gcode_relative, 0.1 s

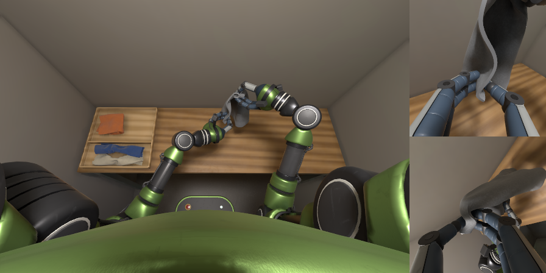R 494 -133 371, 45 60 -66, -51 -43 -75, 2, tips 0 -23 144, 12 -3 143, -12 -4 144. L 483 -90 249, 80 -49 -33, -51 -86 3, 0, tips 0 11 147, 12 -5 148, -12 -7 147. Base. Head 0 66. Camera 92 0 918, 41 0 -91, 0 -100 0

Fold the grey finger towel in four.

T1 G91 G1 X1.6 Y-2.2 Z-3.1 A0.5 B0.8 C-0.4 S0.0
T2 G91 G1 X-0.4 Y3.8 Z5.8 A0.5 B2.6 C1.3 S0.0
